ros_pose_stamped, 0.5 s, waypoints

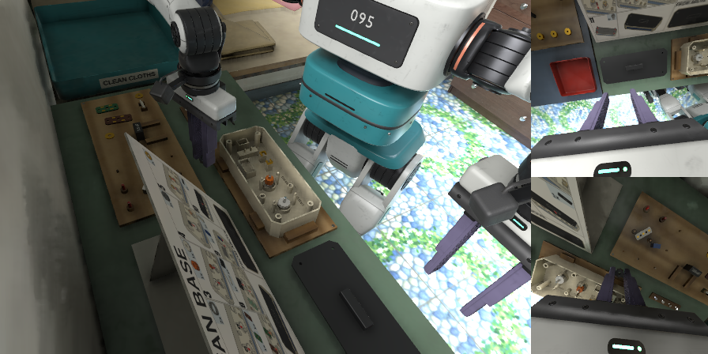R 447 -110 79, 0 0 -100, 0 -100 0, 20. L 438 360 190, 0 0 -100, -33 -94 0, 50. Base. Camera 765 289 583, -54 -40 -74, -67 74 9
right_pose: {position: {x: 0.4470, y: -0.1104, z: 0.0785}, orientation: {x: 1.000, y: 0.002, z: 0.002, w: 0.001}}
right_gripper: {position: 0.0199}
left_pose: {position: {x: 0.4379, y: 0.3597, z: 0.1896}, orientation: {x: -0.986, y: 0.167, z: -0.001, w: 0.001}}
left_gripper: {position: 0.0499}
base: {forward: 0.0000, left: 0.0000, turn_left: 0.000}

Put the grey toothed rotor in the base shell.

right_pose: {position: {x: 0.3965, y: 0.0184, z: 0.0795}, orientation: {x: 0.986, y: -0.164, z: 0.000, w: -0.002}}
right_gripper: {position: 0.0000}
left_pose: {position: {x: 0.4380, y: 0.3599, z: 0.1897}, orientation: {x: -0.986, y: 0.167, z: -0.001, w: 0.001}}
